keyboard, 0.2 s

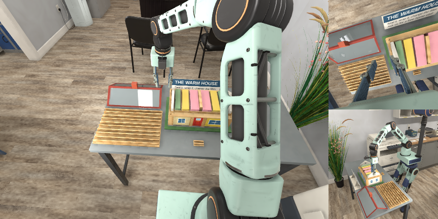R -5 523 591, 1 100 7, 100 0 -7, 48. Base. Camera 730, 0 78 63, 100 0 0

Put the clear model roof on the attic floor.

> a35 f8 w18 i3
